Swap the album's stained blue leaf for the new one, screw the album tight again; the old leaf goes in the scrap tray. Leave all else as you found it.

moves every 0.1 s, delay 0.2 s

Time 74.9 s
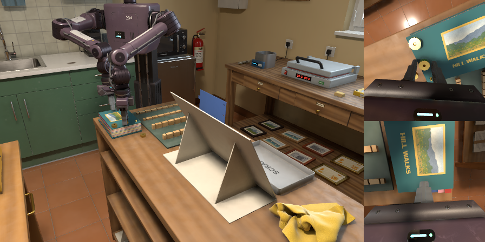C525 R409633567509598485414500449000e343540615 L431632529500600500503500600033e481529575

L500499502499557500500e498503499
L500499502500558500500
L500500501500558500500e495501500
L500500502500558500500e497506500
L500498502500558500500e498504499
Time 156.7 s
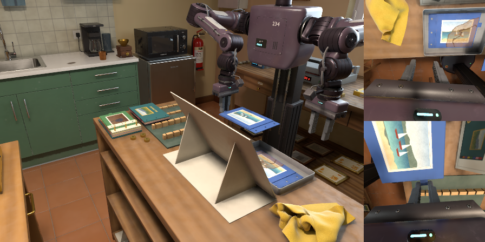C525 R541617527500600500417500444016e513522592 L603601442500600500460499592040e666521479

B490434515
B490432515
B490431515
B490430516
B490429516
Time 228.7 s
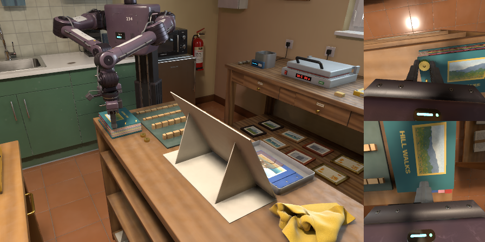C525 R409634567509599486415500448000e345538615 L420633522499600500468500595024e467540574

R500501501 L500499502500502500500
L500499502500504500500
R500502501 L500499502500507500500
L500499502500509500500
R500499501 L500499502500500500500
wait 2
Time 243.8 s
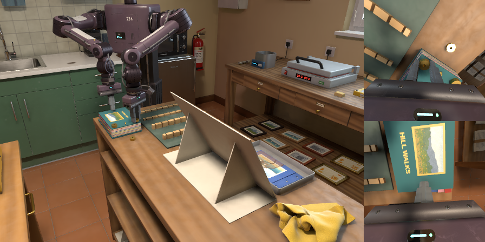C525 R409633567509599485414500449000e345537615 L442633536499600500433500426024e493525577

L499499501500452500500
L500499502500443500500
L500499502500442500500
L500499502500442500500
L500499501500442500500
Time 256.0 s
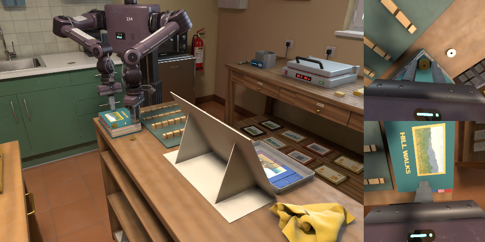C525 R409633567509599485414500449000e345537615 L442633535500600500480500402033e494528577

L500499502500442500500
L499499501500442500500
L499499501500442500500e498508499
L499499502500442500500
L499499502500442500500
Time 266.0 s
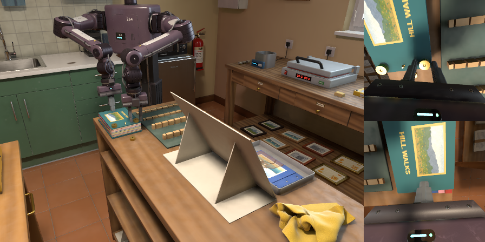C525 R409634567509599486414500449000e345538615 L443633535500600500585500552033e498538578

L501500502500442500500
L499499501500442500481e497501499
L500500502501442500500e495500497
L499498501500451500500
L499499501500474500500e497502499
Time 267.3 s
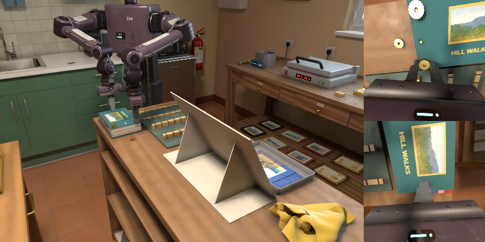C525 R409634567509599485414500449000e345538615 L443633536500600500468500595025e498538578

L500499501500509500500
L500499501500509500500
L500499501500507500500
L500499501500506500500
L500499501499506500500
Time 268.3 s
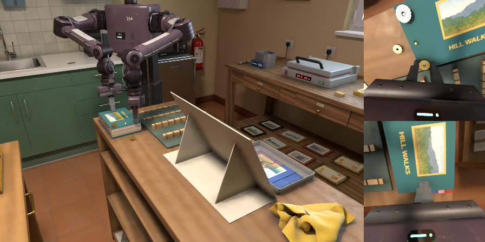C525 R409634567509599485414500449000e345538615 L443633535499600500490500599024e498537578

L500499501500509500500
L500499501500508500500
L499499501500510500500
L499499501500520500500e495495498
R499499501 L500499501500499500500
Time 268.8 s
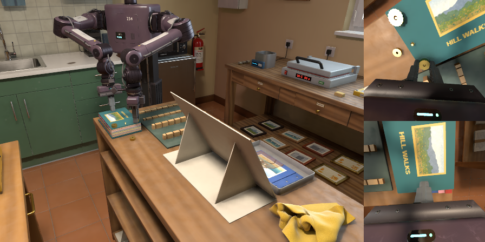C525 R409634567509599485414500449000e345538615 L443633535500600500506500600023e497537577

L500499501
hold
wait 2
L500499501500499500515
L500499501499499500510
R500498502 L500497501
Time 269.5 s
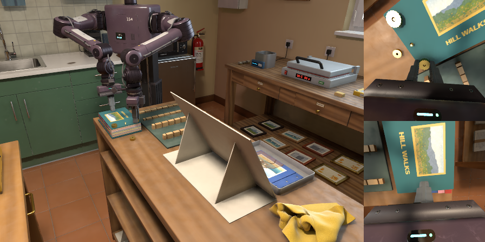C525 R408634567509599485414500449000e345538615 L443633535500600500507500600023e497536577

R501496502 L499494501
L499488502
L500484502500497500500e497491500
R499499502 L499484496500480500500e493488498
L498487489500462500505e487490497
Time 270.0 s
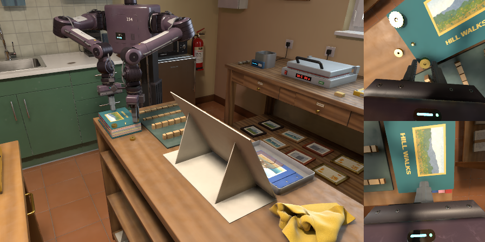C525 R409633567509599486414500449000e345537615 L443630535500600500506500600033e498534578

L497494480500455500500e480499494
L496499472500453500500e473503493
L497504469500453500500e466505493
L497508470500453499500
L497513479499453500500
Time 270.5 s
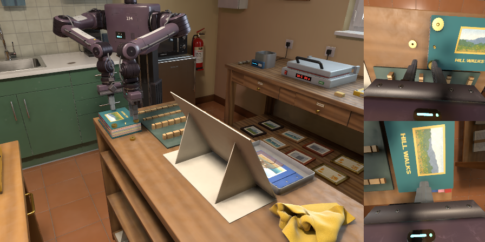C525 R409633567509599485414500449000e345537615 L442627524500600500436500577034e488532575

L499521491499454500500
L500520497499454500500
L500515501500456500500
L500507503500473500500
hold
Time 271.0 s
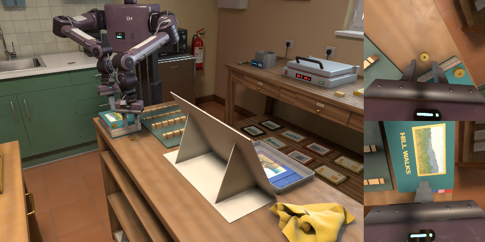C525 R409633567509599485414500449000e345537615 L441636515500600500400500498038e479543575

L500499502
hold
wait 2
L500498503
hold
hold
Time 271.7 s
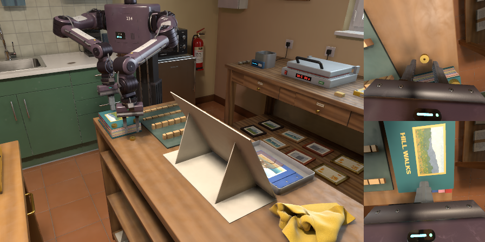C525 R409633567509599485414500449000e345537615 L441637515500600500401500483038e479544575

L499499503
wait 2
L500508503500499500500
L500516503500498500500
L499516503499497500500
L499512502
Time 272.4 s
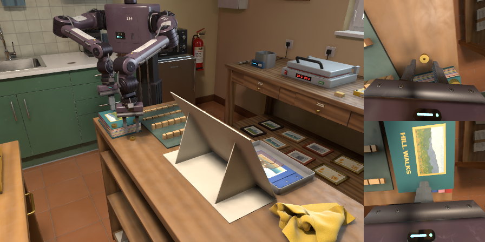C525 R409633567509599485414500449000e345537615 L441640516500600500402500482038e478546575

L500510502500499500500
L500508503500499500482
hold
L500500502
L500499502
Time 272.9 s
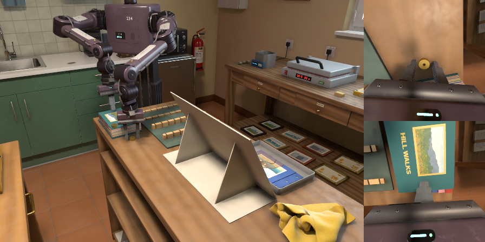C525 R409633567509599485414500449000e345537615 L441646516500600500402500479038e477549575

hold
hold
L500497503
L500488503
L500476503500498500500
L498463505e506480498
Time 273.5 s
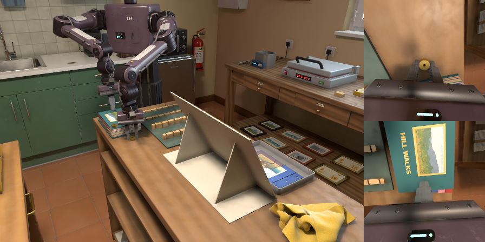C525 R409633567509599485414500449000e345537615 L441646516500600500402500479024e477549575

L494455510500498500500e508475497
L487458519500497500500e508473498
L481468528e506474500
L482479528500498499500e502482500
L485487523501498499500e499489500
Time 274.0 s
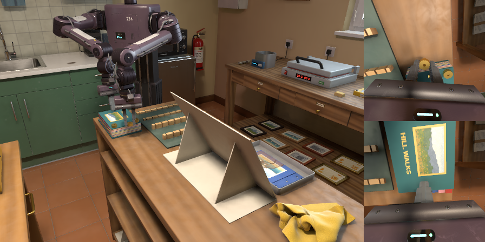C525 R409633567509599485414500449000e345537615 L438628520500600499403499475024e484537575

L491494513501498500500
hold
L500499502
hold
L499501502
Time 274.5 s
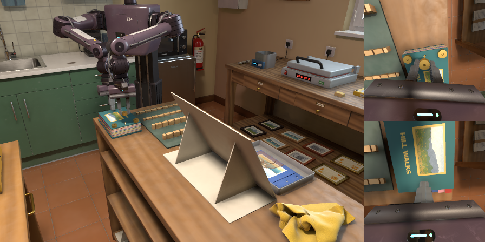C525 R409633567509599485414500449000e345537615 L431621529500600500404500472024e486531575

L499511502
L499521502
L499521501
L499515501
L500510502
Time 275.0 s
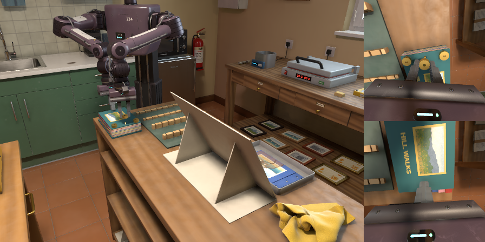C525 R409633567509599485414500449000e345537615 L431626529500600500404500472024e485534575

L500506502499505500500
L500502502500525500500
L500500502500547500500e492491500
L499500502500556500500
L499500501500557500500
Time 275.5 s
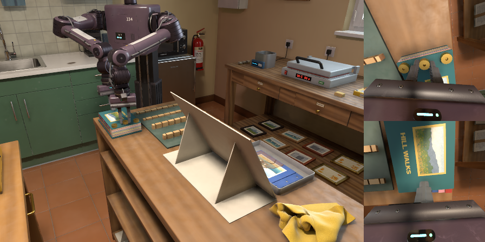C525 R409633567509599485414500449000e345537615 L431632529500600500401500489024e484536575

L499500502500558500500e489487500
L499500502500558500500
L499500502500558500500
L499500502500559499500e492498499
L499500502500559499500e495501499
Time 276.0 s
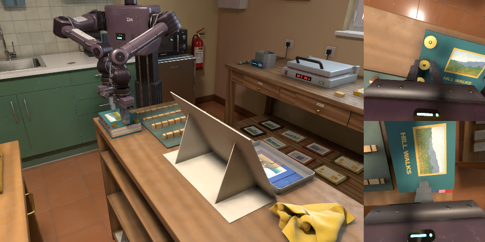C525 R409633567509599485414500449000e345538615 L432632529500600500455500589024e481528575

L499500502500558500500e496503499
L499500502500558500500e496505499
L499500502500558500500
L499500503500557500500e495501500
L499500503500558500500e496504500
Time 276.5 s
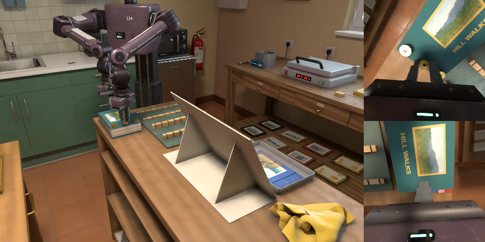C525 R409633567509599486414500449000e345537615 L432632529500600500561500579024e480527575

L499500503501558500500e497507499
L499500503501558500500
L499500503500558500500e495503499
L500500503500558500500e498506499
L500500503500558500500e497503500
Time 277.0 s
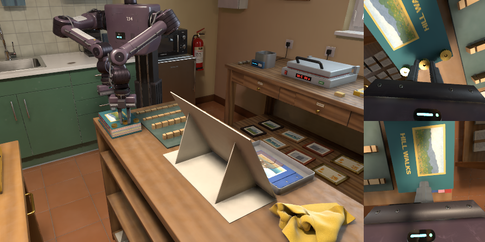C525 R409633567509599486414500449000e345537615 L431632529500600500598500480024e480527575

L500500503500558500500e496501500
L500500503500558499500e494505499
L500500503500558499500e496503499
L500500502501558500500e495504499
L500500502501558500500e494503499
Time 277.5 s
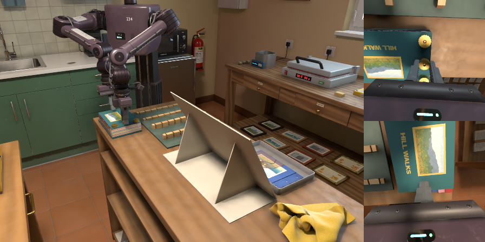C525 R409633567509599485414500449000e345537615 L431632529500600499524499403024e480527575

L500500502500558500500
L500500502500554500500
L500500502500533499500
L500500502500511499500
L500500502500502500500
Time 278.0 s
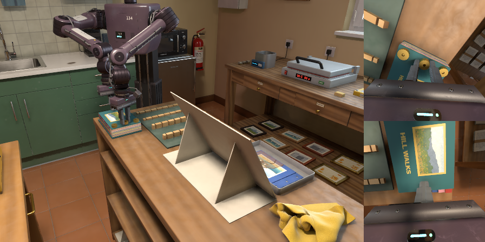C525 R409633567509599485414500449000e345537615 L431632529500600500429500430024e478524575

hold
L500499502
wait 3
L500499502500500500514
L500499502500500500509
hold
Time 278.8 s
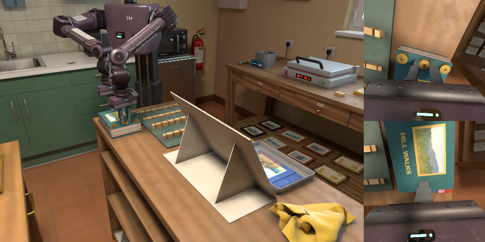C525 R409633567509599485414500449000e345537615 L431632529500600500425500433024e478524575

hold
hold
L499499501
L499499501500498500500
L499499501500480500500
L500499501500456500500
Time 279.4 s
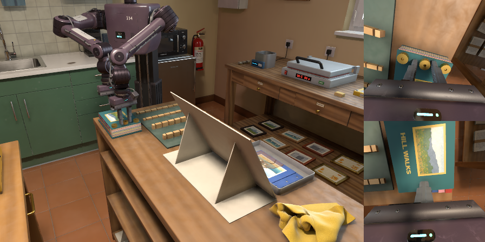C525 R409633567509599485414500449000e345537615 L431632529500600500426500433033e478524575

L500500502500444500500
L500500502499443500500
L500499502500442500500
L500499502500442500500
L500499501500442499500
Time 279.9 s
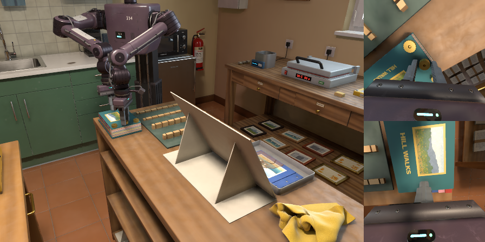C525 R409633567509599485414500449000e345537615 L431633529500600500494500400033e481530574

L499499502500442500500
L499499502499442500500
L500499502500442500500e497507499
L500499502500442500500e495502499
L499499501499442500500e495499499
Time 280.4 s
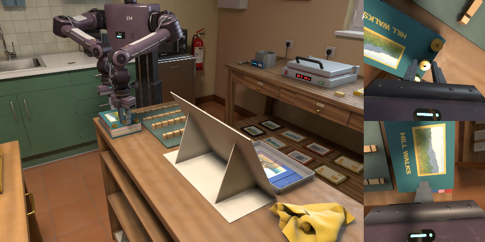C525 R409633567509599485414500449000e345537615 L431633529500600500592500462033e484537575

L499499502500442500500
L499498502500442500500e495502499
L500500502500442499500e493499500
L499499501500442500500e494501499
L500499501500442500500e495500500
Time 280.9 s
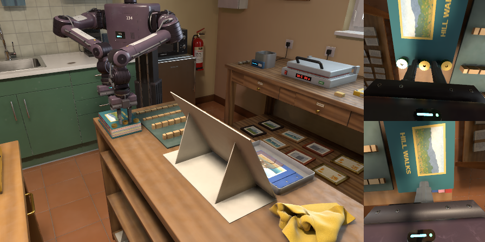C525 R409633567509599485414500449000e345537615 L431633529500600500582500558033e484537575

L500499502500443500500e496501500
L500498502500442500500e496503499
L500499502500442500500e495502498
L500499502500442500500e495501498
L499499502500442500500e495502499
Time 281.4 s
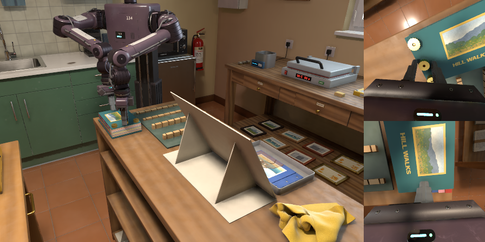C525 R409633567509599485414500449000e345537615 L431633529500600500484500599033e484537575

L500499502500442500500e496502499
L500499502500442500487e495502498
L500499501500442500500
L500499502500445500500
L500500503500482500500e496503499
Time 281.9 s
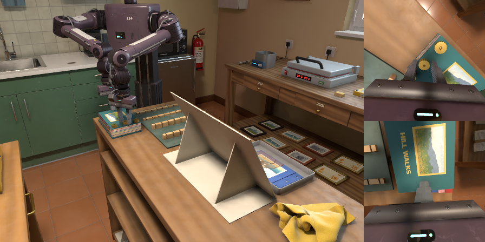C525 R409633567509599486414500449000e345537615 L431633529500600500404500528033e484538575

L499500503500529500500
L499500503500553500500
L499500503500559500500
L500500503500559500500e492488500
L500500503500559500500
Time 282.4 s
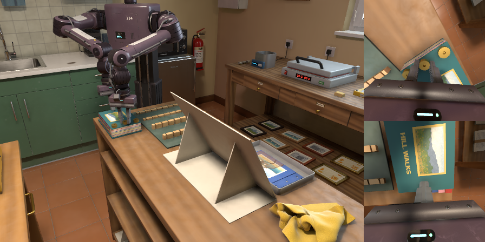C525 R409633567509599485414500449000e345537615 L431632529500600500403500526024e484537575

L500500502500559499500
L500500502500559499500e490487499
L500500502500558500500
L500500502500558500500
L500500502500558500500e493495500
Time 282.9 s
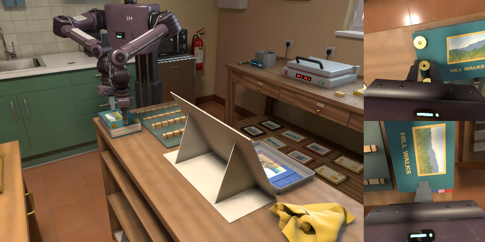C525 R409633567509599485414500449000e345537615 L431632529500600500494500600024e481529574

L500500502500558500500e496500500
L500500502500558500500e497505499
L500500502500558500500e496504499
L500500502500558500500e496503499
L500500502500559500500e496502500
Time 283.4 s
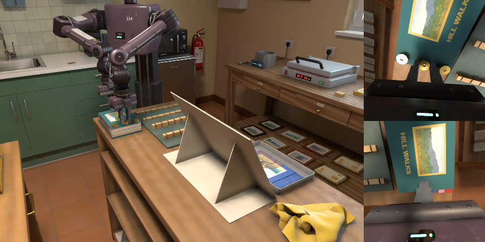C525 R409633567509599485414500449000e345537615 L431633529500600500587500549024e480527575

L500500502500558500500e497502500
L499500502500558500500e497504499
L499500502500558500500e495502499
L499500502500558500500e496500500
L499500502500558500500e497502500
